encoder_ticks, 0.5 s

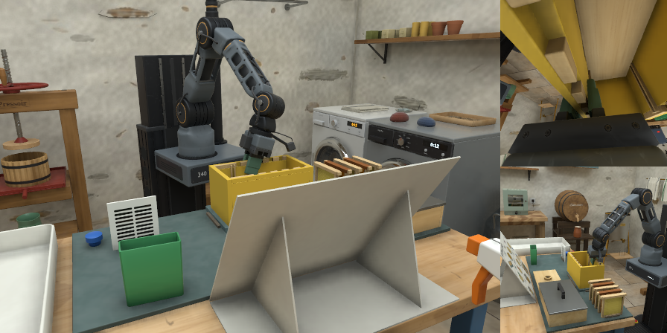R joints 0 25 108 -24 53 -62, 482 -60 123, -7 -32 -94, 98 -21 0, 15. Torso joints 492. Base. Camera 1306 -671 441, -77 57 -29, 60 80 -1
2047,2330,3281,1780,2656,1338,15,492,0,0,2048

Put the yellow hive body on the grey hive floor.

2047,2332,3281,1780,2655,1338,34,492,0,0,2048
